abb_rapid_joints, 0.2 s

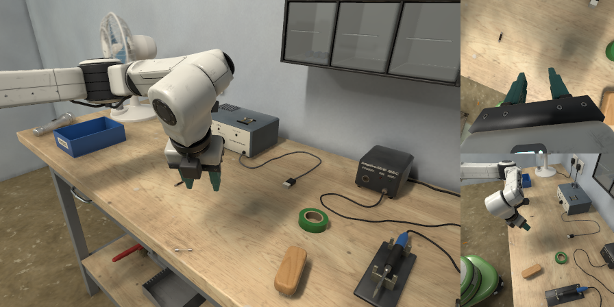R joints 47 85 80 94 -63 -114 60, 387 -514 985, 42 -10 -90, -23 -97 1, 45. Torso joints 378. Camera -137 -534 1312, 89 -6 -45, -6 -100 0
MoveAbsJ [46.6,85.1,79.6,93.7,-63.0,-114.5,60.5], vmax, fine, tool0;
g_MoveTo 45.2;
Set_torso [377.7];

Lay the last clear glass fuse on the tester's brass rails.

MoveAbsJ [51.8,88.7,85.2,93.7,-71.6,-112.1,46.3], vmax, fine, tool0;
